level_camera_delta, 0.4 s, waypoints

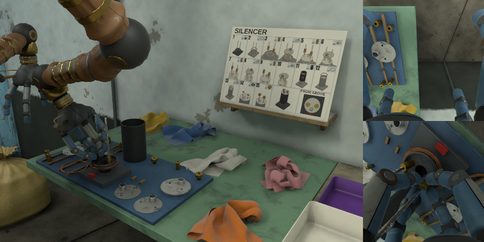R -279 445 954, 48 88 -2, -59 34 74, 22, tips 0 -20 179, 19 0 178, -1 21 179, -22 0 180. L -559 369 1163, 0 100 0, -99 0 -12, 195, tips 0 110 179, 110 0 179, 0 -110 179, -110 0 179. Base. Camera 540, 0 33 94, 100 0 0

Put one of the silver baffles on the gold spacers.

R500492500500500500504t500498500i504500500m501503500r499500499 L500500500 B500500500
